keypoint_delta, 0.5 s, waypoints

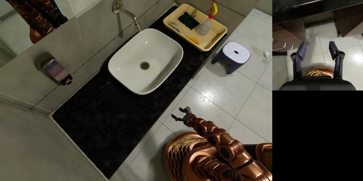R 273 919 200, -45 71 55, 79 3 61, 63. Camera 1657, 0 93 37, 100 0 0

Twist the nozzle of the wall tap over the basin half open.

R499372499
